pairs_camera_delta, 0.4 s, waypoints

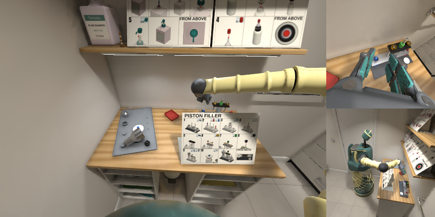R 299 -65 774, 47 21 86, 76 39 -51, 39. Base. Camera 641, 0 -79 -61

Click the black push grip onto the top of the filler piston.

position x=-122 y=+18 z=-16 rotation rx=-0.8 ry=-6.2 rz=-4.3 grip=-3 | base forward=+0 left=+0 turn_left=+0.0
